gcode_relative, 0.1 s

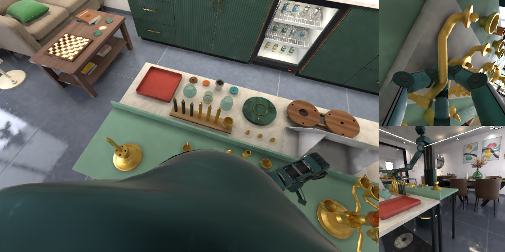R 284 -278 812, -32 62 -72, 3 76 65, 0, tips 0 -6 152, 5 3 153, -6 3 153. Base. Camera 91 18 1602, 44 13 -89, 28 -96 0

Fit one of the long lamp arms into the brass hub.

G91 G1 X-0.6 Y0.7 Z-0.1 A0.0 B0.0 C1.5 S27.1
